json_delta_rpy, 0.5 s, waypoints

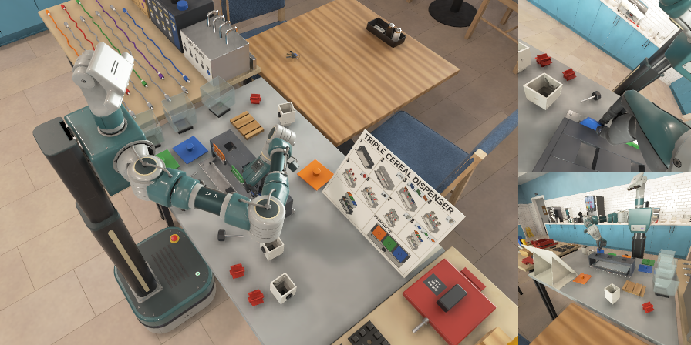R 368 -252 147, -2 -9 -100, -100 10 1, 0, tips 15 36 125, 17 51 125, 6 44 69, -10 41 61, -22 40 56. Base. Camera -67 -862 1320, 34 47 -82, 81 -59 0

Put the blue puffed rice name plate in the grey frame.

{"arm": {"position": {"x": -1.1, "y": -2.6, "z": -18.0}, "rotation": {"roll": 4.0, "pitch": -0.5, "yaw": 0.0}, "thumb": {"thumb_x": 0.2, "thumb_y": 6.8, "thumb_z": -1.7}, "index": {"index_x": 0.0, "index_y": -1.0, "index_z": -1.0}, "middle": {"middle_x": 0.0, "middle_y": 0.0, "middle_z": -0.1}, "ring": {"ring_x": -0.1, "ring_y": 0.1, "ring_z": -0.3}, "little": {"little_x": 0.3, "little_y": 0.0, "little_z": 0.0}}, "base": {"forward": -0.2, "left": 0.0, "turn_left": 0.0}}
